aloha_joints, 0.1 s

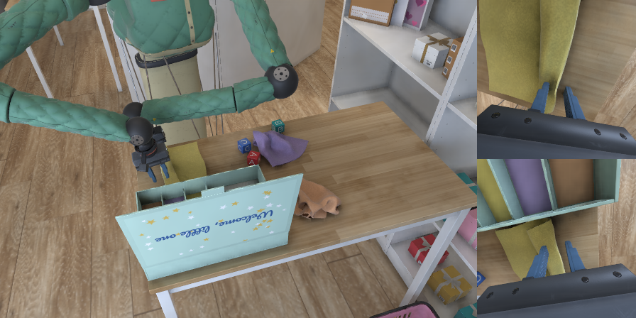R joints 75 59 -111 124 -116 60 80, 553 -243 55, 2 13 -99, -15 -98 -14, 34. L joints 61 2 -105 106 59 -95 101, 412 -215 17, 3 19 -98, -15 -97 -19, 29. Torso joints 836. Base. Camera 1492 -335 962, -67 28 -68, 42 91 -4
[1.063, 0.033, -1.835, 1.858, 1.035, -1.664, 1.768, 0.27, 1.318, 1.026, -1.942, 2.158, -2.016, 1.041, 1.395, 0.31, 0.836, 0.000, 0.000, 0.000]

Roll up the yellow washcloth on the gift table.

[1.061, 0.035, -1.835, 1.859, 1.033, -1.660, 1.768, 0.27, 1.325, 1.018, -1.965, 2.153, -2.027, 1.017, 1.407, 0.31, 0.834, 0.000, 0.000, 0.000]
